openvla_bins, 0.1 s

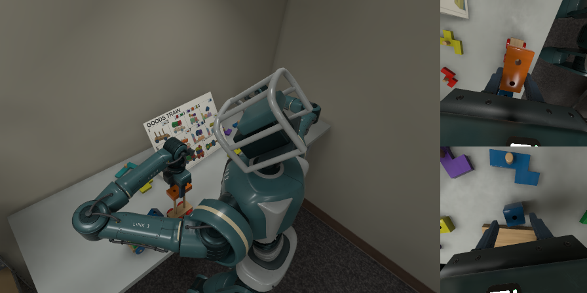R 203 -139 1493, -8 74 66, 47 -56 68, 65. L -160 163 952, -8 74 66, 71 51 -49, 44. Base. Camera 938, 8 -75 -66

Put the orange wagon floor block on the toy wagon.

128 128 128 128 128 128 151 127 130 131 128 128 128 80 128 128 128
